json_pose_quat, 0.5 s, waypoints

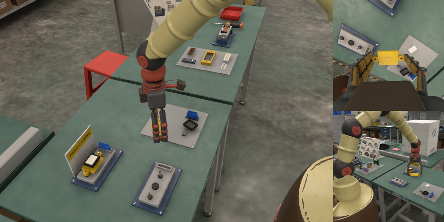R 635 -24 126, 1 0 -100, 68 -74 1, 96. Camera 234 501 792, 42 -61 -67, -84 -54 -4
{"arm": {"position": [0.635, -0.024, 0.126], "rotation": [0.003, 0.932, 0.364, 0.002], "gripper": 0.096}}

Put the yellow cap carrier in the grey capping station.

{"arm": {"position": [0.560, 0.115, 0.105], "rotation": [0.003, 0.994, 0.109, 0.000], "gripper": 0.087}}
